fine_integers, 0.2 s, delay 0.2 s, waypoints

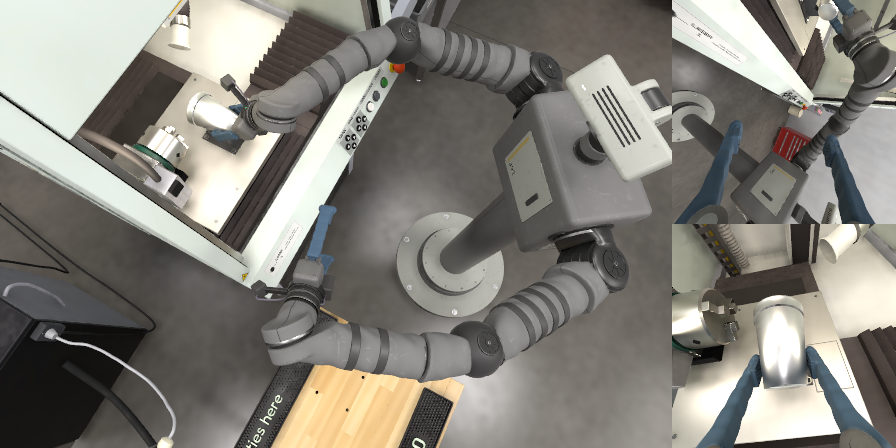R 813 -246 291, 57 -39 -72, -58 -82 -1, 64. L 604 105 383, -32 -79 -53, -11 -52 84, 124. Camera 606 326 1220, -3 -28 -96, -99 14 -1
81263,-24570,29064,25984,-8364,10544,6440,60427,10492,38305,21185,-3145,-2833,12372

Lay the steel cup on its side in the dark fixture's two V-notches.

81349,-24688,28163,25918,-8460,10556,5517,60412,10496,38304,21210,-3183,-2856,12400
